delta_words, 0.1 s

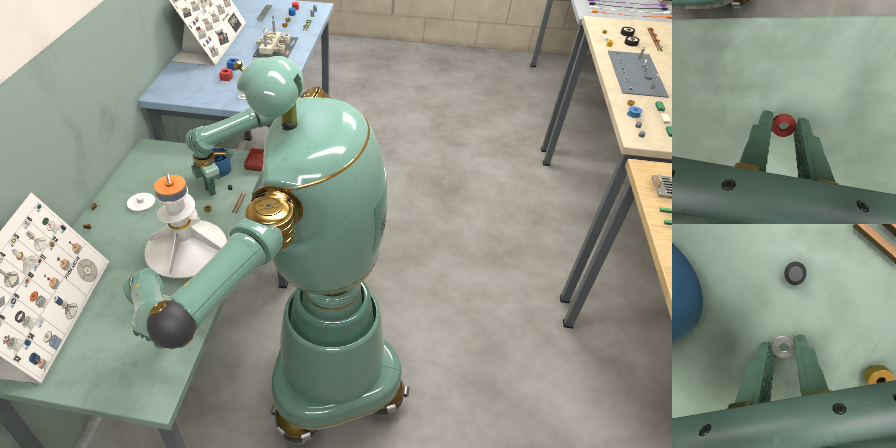R -433 1260 1512, 0 100 0, 57 0 -82, 22. L -450 1230 867, 0 100 0, -42 0 -91, 23. Base. Camera 1992, 0 69 73, 100 0 0

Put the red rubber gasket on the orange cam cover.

R down 1 tipaway 0 close 6 L left 1 up 36 away 15 tipaway 0 close 6 B500500500
